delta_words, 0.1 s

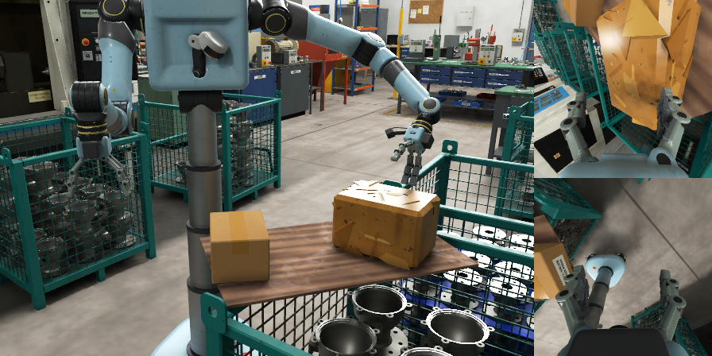R -393 389 1068, 0 100 0, -99 0 -13, 104. L 389 422 1340, -47 69 -55, 50 72 47, 104. Camera 1489, 0 31 95, 100 0 0

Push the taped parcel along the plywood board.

R right 0 L down 33 away 1 ccw 4 tipright 6
